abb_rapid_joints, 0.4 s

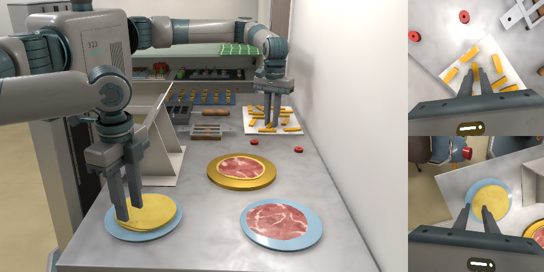R joints 90 70 -90 119 -88 88 -131, 499 -386 57, 0 5 -100, 0 100 5, 36. L joints 87 48 -91 105 -93 87 -40, 595 274 22, 0 0 -100, -99 12 0, 18. Torso joints 657. Camera 913 -831 478, -43 81 -41, 89 46 -2
T_ROB_R: MoveAbsJ [90.5,69.9,-89.7,118.8,-88.0,88.2,-131.1], vmax, fine, tool0;
T_ROB_R: g_MoveTo 35.7;
T_ROB_L: MoveAbsJ [87.5,48.3,-91.0,104.9,-92.7,87.4,-40.3], vmax, fine, tool0;
T_ROB_L: g_MoveTo 18.3;
Set_torso [657.4];

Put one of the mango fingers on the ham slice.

T_ROB_L: MoveAbsJ [88.1,48.3,-90.7,105.0,-92.0,88.1,-40.3], vmax, fine, tool0;
T_ROB_L: g_MoveTo 14.5;
